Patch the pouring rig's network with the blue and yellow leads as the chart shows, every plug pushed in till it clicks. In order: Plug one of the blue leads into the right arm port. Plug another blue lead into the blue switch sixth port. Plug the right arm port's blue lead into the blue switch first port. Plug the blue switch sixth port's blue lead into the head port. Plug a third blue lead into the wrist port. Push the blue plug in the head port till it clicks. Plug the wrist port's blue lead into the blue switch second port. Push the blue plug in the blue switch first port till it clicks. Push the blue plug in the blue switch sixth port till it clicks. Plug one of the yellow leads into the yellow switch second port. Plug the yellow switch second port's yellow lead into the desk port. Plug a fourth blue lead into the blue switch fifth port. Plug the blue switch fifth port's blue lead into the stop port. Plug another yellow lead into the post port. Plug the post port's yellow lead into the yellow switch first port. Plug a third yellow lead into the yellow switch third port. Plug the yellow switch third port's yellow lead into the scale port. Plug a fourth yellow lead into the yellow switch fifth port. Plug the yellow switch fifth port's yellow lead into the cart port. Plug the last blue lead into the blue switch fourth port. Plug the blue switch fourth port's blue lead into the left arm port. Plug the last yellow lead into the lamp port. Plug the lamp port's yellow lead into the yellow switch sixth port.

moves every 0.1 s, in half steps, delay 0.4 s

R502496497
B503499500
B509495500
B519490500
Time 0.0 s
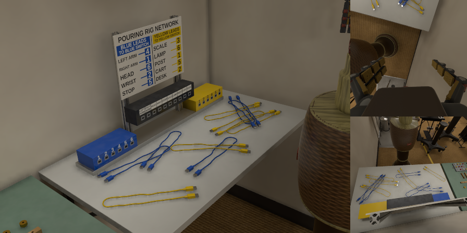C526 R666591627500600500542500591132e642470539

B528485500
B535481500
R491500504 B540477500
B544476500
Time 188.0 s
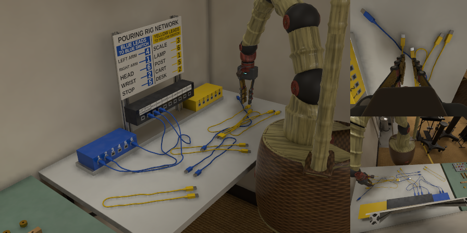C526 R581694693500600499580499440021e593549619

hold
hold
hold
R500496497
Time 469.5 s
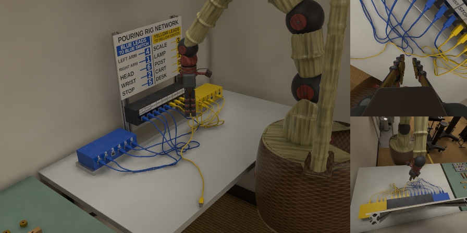C526 R506668611499600501498499600024e565522570

R502518407497462500500
R504518408497462500500
R504520408497460500500
R507520408499462501500
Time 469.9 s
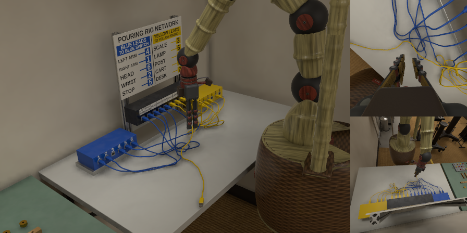C526 R506672592500600501470499595024e564521562

R508522410499462501500
R511522413499464501500
R514524413497464500500
R514526413497466500500
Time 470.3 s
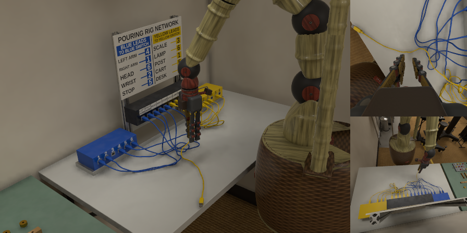C526 R506676573500600501445500584024e563521554

R511530413496466501500
R514534413497466500500
R514534413497466500500
R512536414497464500500
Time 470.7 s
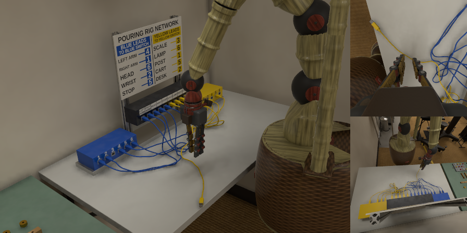C526 R508682554500600501426499567024e561522547

R512540417497462500500
R508544421497460500500
R505544429497462500500
R503540448497470503500
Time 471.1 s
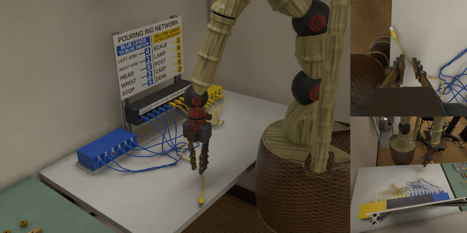C526 R511689536500600501412500547024e556525538

R502528465497478503500
R502514484497488500500
hold
R501498501
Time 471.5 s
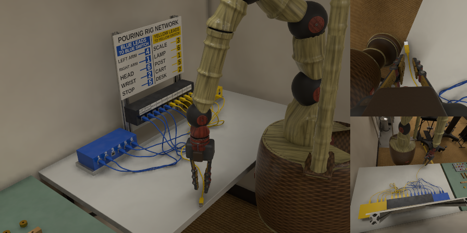C526 R512698521501600501402501521024e550531529

hold
hold
hold
hold
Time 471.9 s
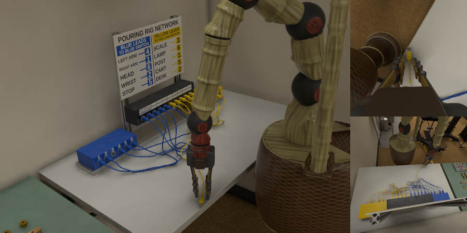C526 R512701517501600500401501514024e546534525

R503496503
hold
hold
hold
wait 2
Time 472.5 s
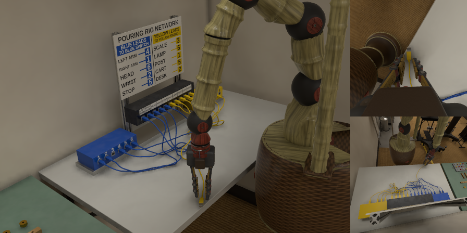C526 R512701517501600500401501514024e547534526

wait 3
R501500501501500501503
R499504501501500501503
R499508501500500500503
R499510501499500501503
R501512501499498501497
R504512502
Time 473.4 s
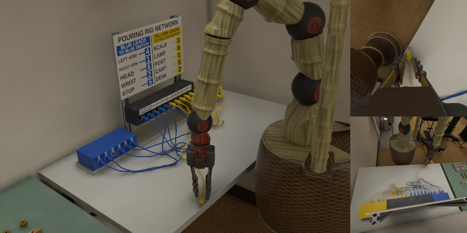C526 R512701518500600500401500514024e547534526

R503510500500500500500
R501506501500502500506
hold
hold
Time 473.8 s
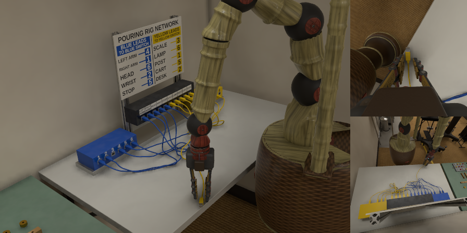C526 R512704518500600500401500513027e544536525

hold
R503498500500500500485
hold
hold
